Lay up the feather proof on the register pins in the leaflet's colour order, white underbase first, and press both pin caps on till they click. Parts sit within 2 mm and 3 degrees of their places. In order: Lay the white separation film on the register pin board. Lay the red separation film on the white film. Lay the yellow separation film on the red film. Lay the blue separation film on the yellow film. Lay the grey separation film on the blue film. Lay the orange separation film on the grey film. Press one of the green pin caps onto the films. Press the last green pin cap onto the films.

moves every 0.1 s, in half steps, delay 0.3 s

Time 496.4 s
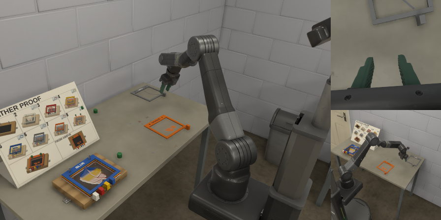C531 R509695633474594524568500574040e543600537

R513518567502496500500
R505524544
R500516520
hold
hold
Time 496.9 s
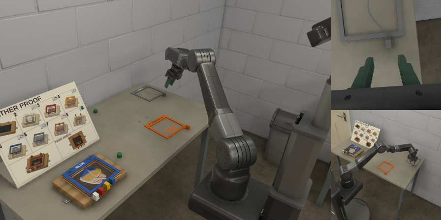C531 R514699653472593522562500579040e545616550

hold
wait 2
R499498494
R499496494
hold
hold
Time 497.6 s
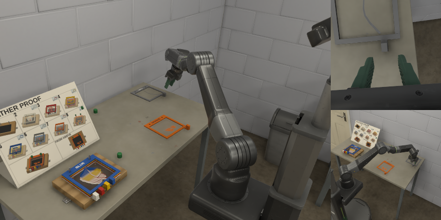C531 R514700655472593523562500579040e544620553

hold
R493522504500498500488
R484546509
R478562512
R478558512
R485546509
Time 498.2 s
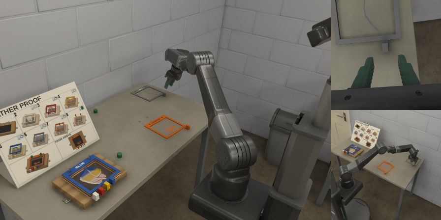C531 R514702655472593522561500579040e544621553

R491530506
R496514503
hold
hold
R501496496500500500472
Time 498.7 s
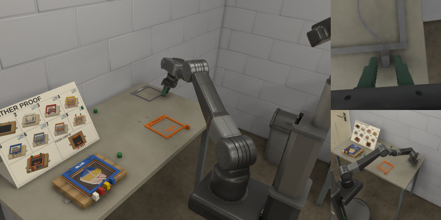C531 R509716658472593522561500579028e540632558

hold
hold
hold
hold
hold
hold
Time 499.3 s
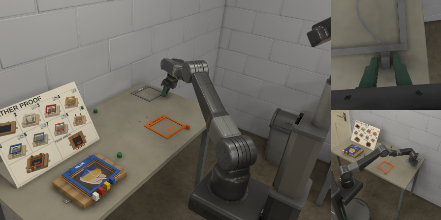C531 R509717658472593522561500579015e540633558

hold
R500484498
R500466498
R502446498
R502438498
R502442498
R500456498
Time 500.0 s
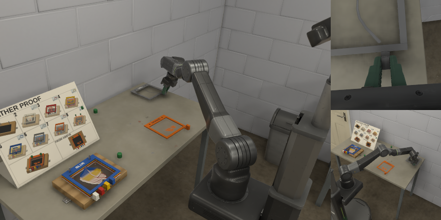C531 R509712658472593522561500579013e540631557

R500474498
hold
hold
R497484476
R492470451
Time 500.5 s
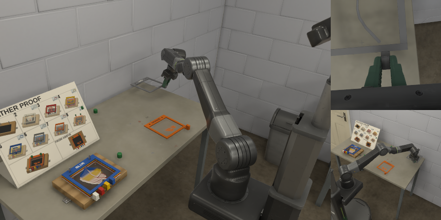C531 R509701658472593522561500579013e541627556

R486460421
R483466403500498502500
R483476393
R483488391
R483496391
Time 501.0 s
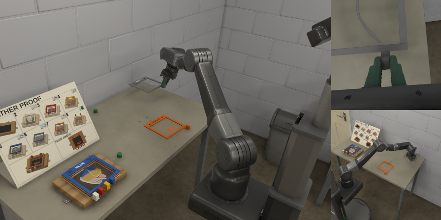C531 R506696647472593522561500579013e541615548

R483496391
R483496391
R480496390
R479498392500498498500
R479498392
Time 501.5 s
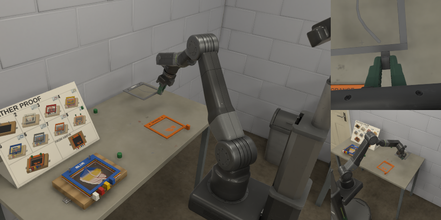C531 R501694618471593522561500579013e541594529

R479498392
R479496392
R479498392
R479498392498498500500
R478498390
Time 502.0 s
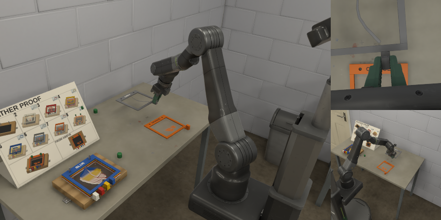C531 R495694589472593522560499580013e541582511

R479498392
R479498392
R479496392
R479496392
R477498392
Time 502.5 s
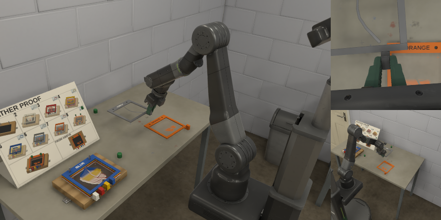C531 R489694561472593522560499580013e542575494

R477498394
R477498394
R477498392498498502500
R477500392
R477500394500498500500
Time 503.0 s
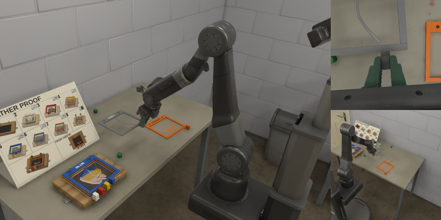C531 R482693532472593522560499580013e545570480

R477498394
R475498395498498500500
R475498395
R473500395
R473500395
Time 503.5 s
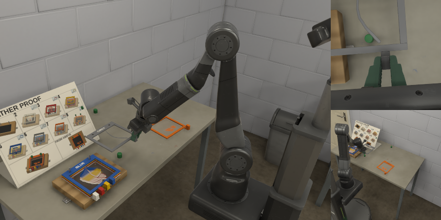C531 R475693503472593522559499581013e547569469

R473500395
R472500398
R474504409
R479510423
R485516444
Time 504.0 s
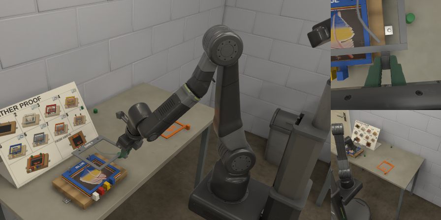C531 R468693475471593521559499581013e545569459

R491518465
R495512485
hold
hold
hold
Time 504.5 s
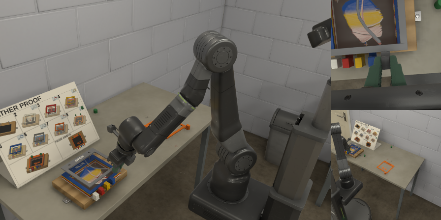C531 R463697459472594521558500581013e539572452

hold
hold
R503500505
hold
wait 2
R502500500
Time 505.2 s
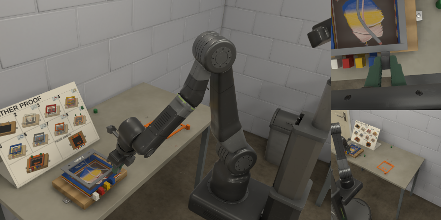C531 R463697459471594521558500581013e538572452

R502502498500498502500
R502508498
R504514499
R502518502
R502518502
R502520502
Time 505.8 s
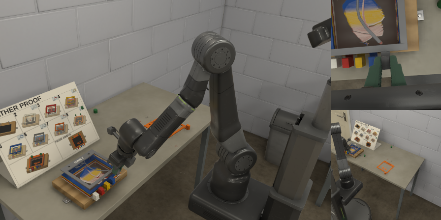C531 R463699459471593521558500582013e537572451

R502518502
R502512502
hold
R502498500
hold
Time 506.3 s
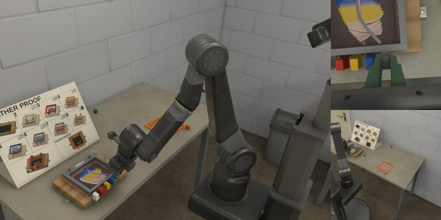C531 R463704459471593521558500582013e533574450

hold
hold
R502498502500500500514
R502498502500500500503
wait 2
R500500498
hold
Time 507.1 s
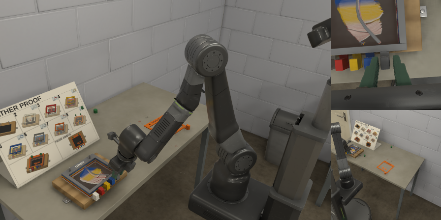C531 R463704459471593521558500581027e533574450

hold
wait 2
R508480498
R515460495500500500524
R526440497
R536432507
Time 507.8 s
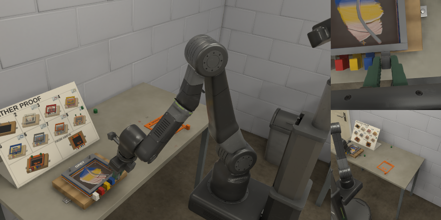C531 R463704459471593521558500581016e532574450

R550450537
R563476569500502498500
R564494587
R563502592498502498500
R563504592
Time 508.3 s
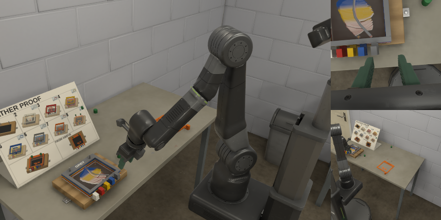C531 R473690463471593521558500582040e549568455

R563504592500504498500
R563506590
R561506590502504498500
R563504592
R563504592500504498500
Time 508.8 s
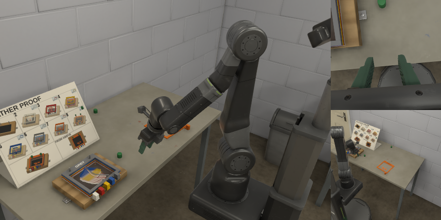C531 R490691487472594520560501580040e563566463

R563504592
R561506592499502496500
R561506594501504496500
R561506594
R561504594500504498500
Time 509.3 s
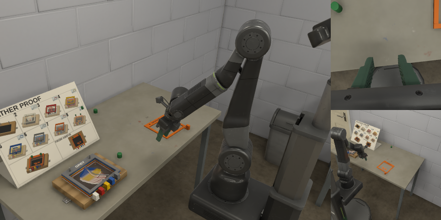C531 R507692511474595519562501579040e569565465

R563504592
R563506592501502496500
R563506594501504496500
R561506594
R561506592499502496500
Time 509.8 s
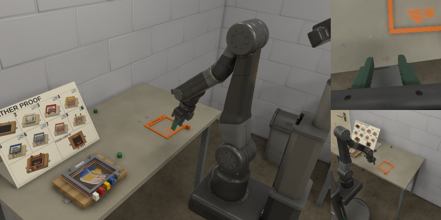C531 R524694535475595519563501577040e566565472

R558510586499502496500
R550514578
R534522560
R518526541
R508518521
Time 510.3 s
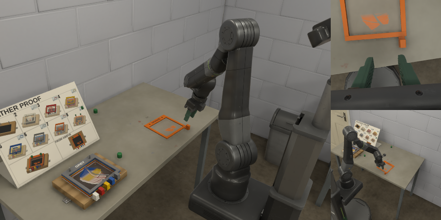C531 R541696560478596518565501576040e563569490

hold
hold
hold
hold
hold
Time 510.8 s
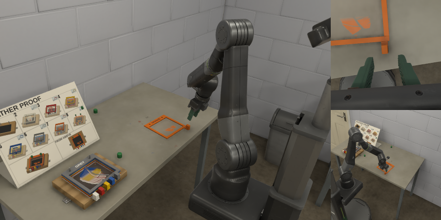C531 R544700566478596518565500576040e562571497

R497498496
hold
R499500496
hold
hold
R496524501500500500488
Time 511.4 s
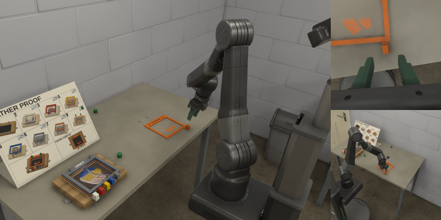C531 R544700566478596519565500576040e562571497

R491548506
R488562511
R488562511
R489550506
R493532504
R496514503
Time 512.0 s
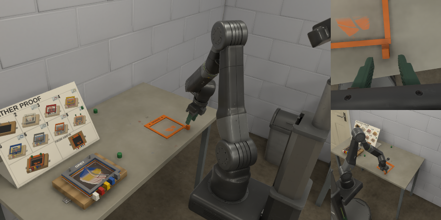C531 R542709567479596518565500576040e558575505

hold
R500498498
R500498498500500500472
R500498498
hold
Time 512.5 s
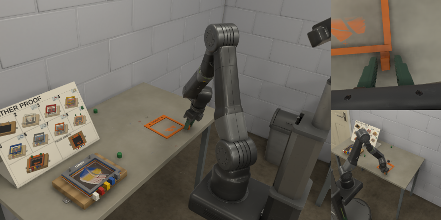C531 R540717569478596518565500576028e555579513

hold
hold
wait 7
R500484498
R500466498
R502450498
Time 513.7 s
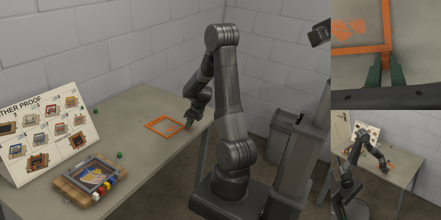C531 R540717569478596518565500576013e555579513

R502442498
R500444498
R500456498
R500476498
hold
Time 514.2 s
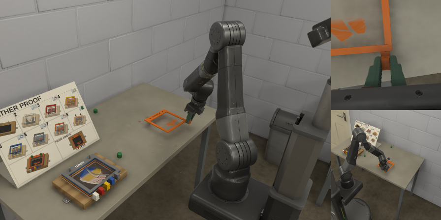C531 R541706569479596518565500576013e558574505

hold
hold
R486486478
R471470457
R456464433
R445468417500498502500
